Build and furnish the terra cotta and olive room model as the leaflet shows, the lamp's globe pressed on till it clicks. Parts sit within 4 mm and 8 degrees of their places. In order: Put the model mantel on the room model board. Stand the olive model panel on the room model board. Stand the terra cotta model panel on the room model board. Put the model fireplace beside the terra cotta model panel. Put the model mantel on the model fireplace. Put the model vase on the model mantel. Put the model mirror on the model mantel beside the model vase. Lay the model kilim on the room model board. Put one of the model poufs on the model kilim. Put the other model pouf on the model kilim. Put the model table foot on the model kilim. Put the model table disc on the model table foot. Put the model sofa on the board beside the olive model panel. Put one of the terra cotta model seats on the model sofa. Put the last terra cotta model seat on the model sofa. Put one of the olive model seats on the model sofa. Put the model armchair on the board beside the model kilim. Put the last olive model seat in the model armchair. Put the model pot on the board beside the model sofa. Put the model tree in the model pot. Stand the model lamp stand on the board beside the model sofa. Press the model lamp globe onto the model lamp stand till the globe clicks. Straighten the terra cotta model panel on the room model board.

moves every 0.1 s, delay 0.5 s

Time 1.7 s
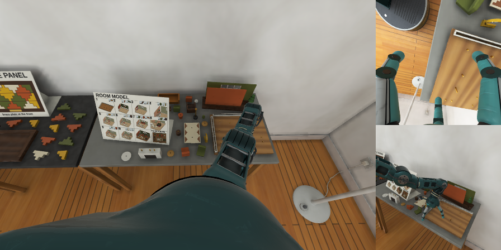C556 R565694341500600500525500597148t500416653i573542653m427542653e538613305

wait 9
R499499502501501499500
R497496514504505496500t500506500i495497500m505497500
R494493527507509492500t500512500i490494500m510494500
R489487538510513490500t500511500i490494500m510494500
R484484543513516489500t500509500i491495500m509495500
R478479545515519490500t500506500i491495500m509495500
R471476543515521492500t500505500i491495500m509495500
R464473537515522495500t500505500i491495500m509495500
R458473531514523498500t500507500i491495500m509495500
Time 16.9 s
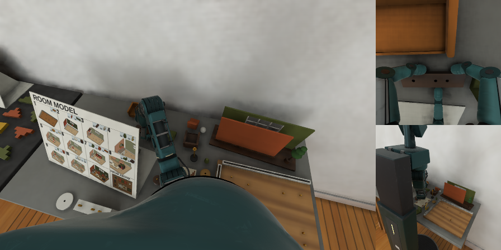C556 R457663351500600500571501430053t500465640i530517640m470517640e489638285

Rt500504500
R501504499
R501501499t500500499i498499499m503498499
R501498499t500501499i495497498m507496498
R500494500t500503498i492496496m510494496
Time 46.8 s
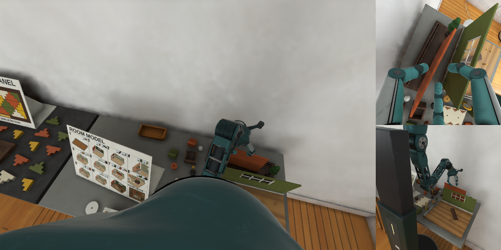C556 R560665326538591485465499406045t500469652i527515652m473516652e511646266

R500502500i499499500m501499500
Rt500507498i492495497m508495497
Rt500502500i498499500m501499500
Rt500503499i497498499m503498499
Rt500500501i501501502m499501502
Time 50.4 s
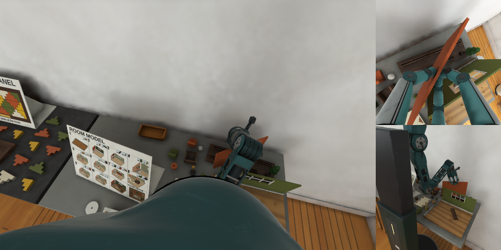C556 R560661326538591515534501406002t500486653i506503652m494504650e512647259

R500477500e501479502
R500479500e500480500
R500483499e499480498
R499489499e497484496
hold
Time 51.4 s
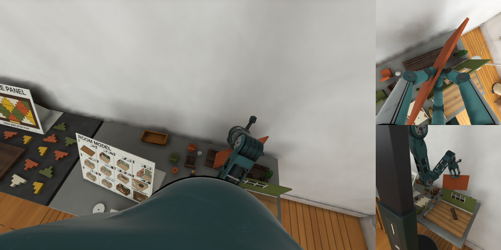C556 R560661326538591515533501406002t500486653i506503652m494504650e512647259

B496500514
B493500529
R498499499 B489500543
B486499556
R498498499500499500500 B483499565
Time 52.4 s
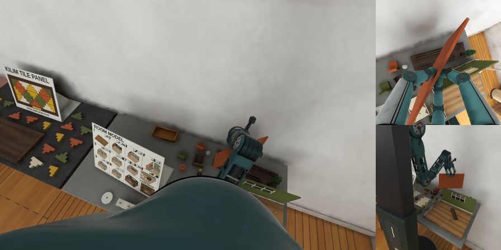C556 R559661327538591515534501406002t500486653i506503652m494504650e511647258

R500500500 B488499545
B492500532
B496500517
R502500500 B494500505
B484500502
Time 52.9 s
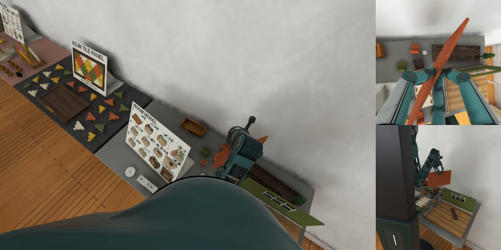C556 R559661327538591515534501406002t500486653i506503652m494504650e512647259

B469500505
B456499510
B449499512
Rt500517491i487492491m511493493 B448499510
R500499499 B455500508
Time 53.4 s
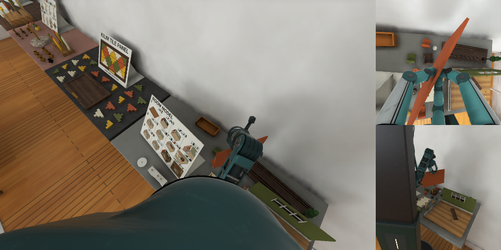C556 R559661326538591515534501406002t500486653i506503652m494504650e512647256

B468500506
B484500504
R502502507499501500500
hold
hold
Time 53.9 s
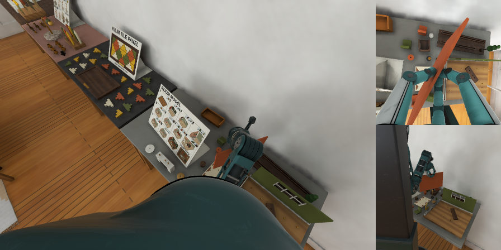C556 R560660327538591515534501406002t500486653i506503652m494504650e513648259

R499499498
hold
hold
hold
hold
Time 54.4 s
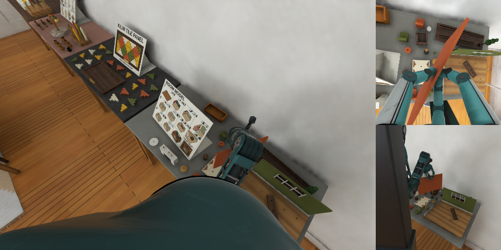C556 R560661326538591514533501406002t500486653i506503652m494504650e512647258

R501503490498493499500
R501507475497486498500
R503510464498481498500i486492490m512493492
R504513460499479498500
R504516461500479500500
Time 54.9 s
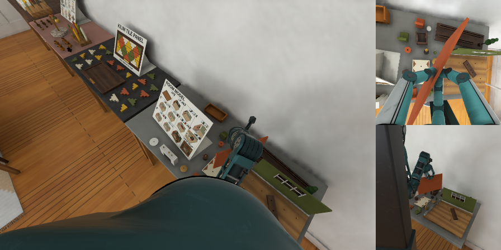C556 R560660327538591514533501406002t500486653i506503652m494504650e512647259

R505519465502482502500
R508523472503488504500
R510525479502494505500
R508525488
R504523494
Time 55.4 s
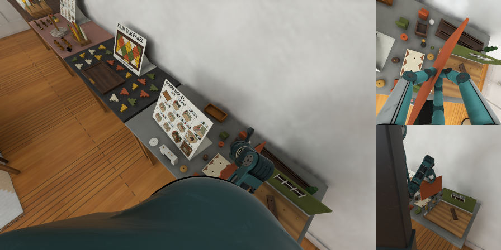C556 R561666311535591523560497420002t500486653i506503652m494504650e507649249

R501514498
R500504500
R499500501500500501500
hold
hold
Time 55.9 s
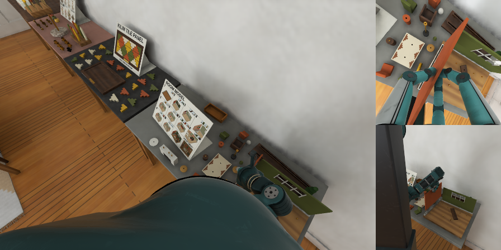C556 R564679300525591532572504431002t500486653i506503651m494504650e504649246

R499505499501501501500
R497509499502501502500
R496507500
hold
hold
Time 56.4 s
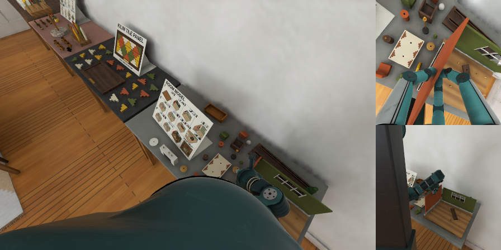C556 R564681299525592532572505431002t500486653i506503651m494504650e504649246

hold
R501498500499500501500
R502496500498499502500
R502498500497499503500
R502501501
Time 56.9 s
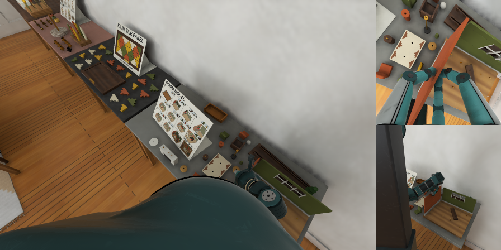C556 R563684299523591533571507430002t500486653i506503651m494504650e502649245

R501503501499500501500
R500504500
R500504500
R499504500
R500504501
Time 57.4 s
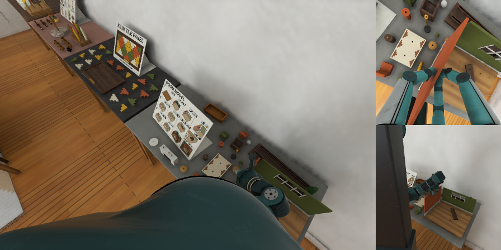C556 R564684299520593530572507430002t500486653i506503651m494504650e506649247

R501504501
R502503501
R502502502
R502501502
R501501502501500499500
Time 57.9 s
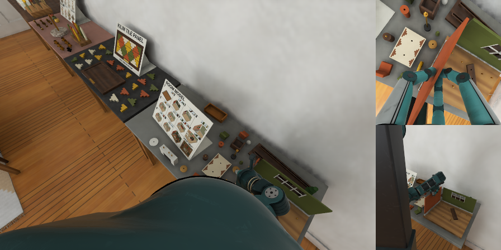C556 R564686300520593530571507430002t500486653i506503651m494504650e506649247

R500501501
R498501499501500499500
R498501498502500499500
R498502498
R497503498501500499500
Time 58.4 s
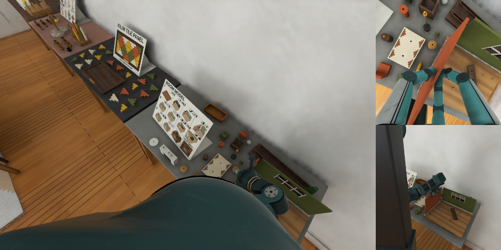C556 R565688301520593530572507430002t500486653i506503651m494504650e506649247

R497503497501500498500
R498503497
R499504498
R500504499
R500504499
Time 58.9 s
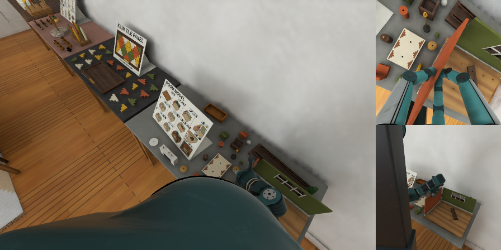C556 R564689300522592532572508431002t500486653i506503651m494504650e503649246

R499504499
hold
R499500500500500500500
hold
hold
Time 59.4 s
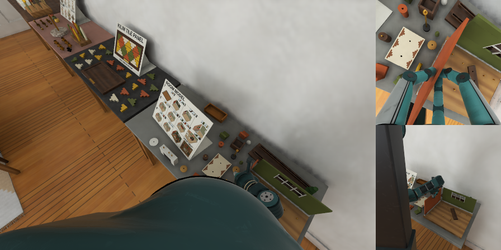C556 R564690299523591533572507431002t500486653i506503651m494504650e502649245

hold
hold
hold
Rt500510495i492495495m507496496
R499499499t500501500i499500500m501500500
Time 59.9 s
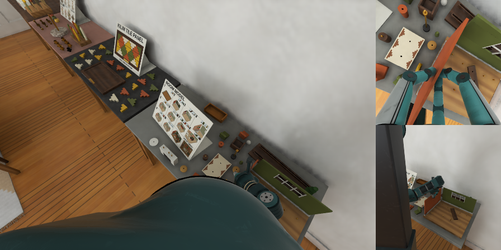C556 R564690299524591534572507431002t500486653i506503651m494504650e501649245

Rt500499500i501500500m499500500
R500499500t500499500i501501500m498501500
Rt500499499i501501499
Rt500498499i502501499m498501499
R500500500t500498499i503501500m497501500
Ri502501500
Rt500501499i504502500m498501501
Ri503502501m498501502
Rt500499500i506503501m495503502
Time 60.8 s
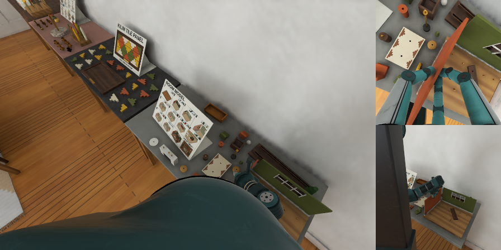C556 R564690299524591534572507431007t500483654i508505651m492505650e502649245

Rt500493500i509505501m490506501
R500501500t500487500i513508501m486508501
Rt500484499i515509500m484509500
R500498500t500483500i516510500m484509501
R500488501t500483500i517510500m484510500
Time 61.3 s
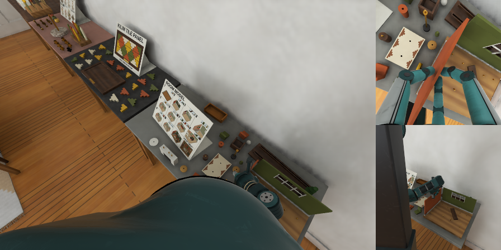C556 R564690299524591534572507431014t500483653i513507652m488507652e502649245

R500478501t500482500i517510500m483510500
R498473502500497495500t500482500i517510500m483510500
R495472504500493490500t500482500i516509500m483510500
R489476507499487485500t500482500i516509500m484509500
R484483510498482482500t500483500i516509500m484509500
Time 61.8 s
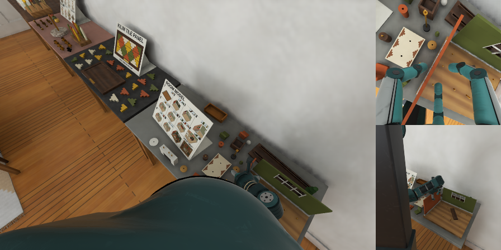C556 R564688299524591534572507431062t500460653i534519653m467519653e502649245

R481490511497478481500t500483500i516509500m484509500
R480494513496476481500t500487500i513507500m488507500
R480499513495475482500i507504499m493504499
R480502513494474483500
R480504513494473484500t500499500
